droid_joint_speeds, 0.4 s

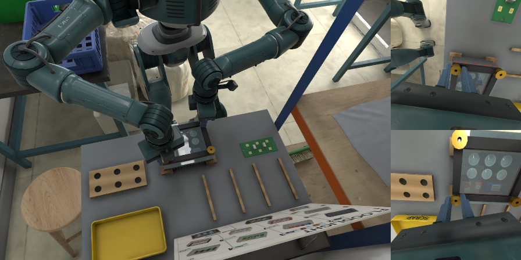R joints 94 52 -103 99 -89 79 -137, 473 -261 80, 0 1 -100, -6 100 1, 22. L joints 83 -2 -90 84 -97 89 158, 399 -99 81, 0 -1 -100, 95 -31 1, 25. Torso joints 377. Base. Camera 759 -321 738, -44 24 -86, 44 90 3

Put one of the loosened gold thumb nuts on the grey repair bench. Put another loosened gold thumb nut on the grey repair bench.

[-0.03, 0.00, 0.04, 0.00, -0.02, 0.02, 1.51, 0.70, 0.03, 0.00, -0.05, -0.01, 0.04, -0.04, -1.37, 0.65, 0.004, 0.000, 0.000, 0.000]
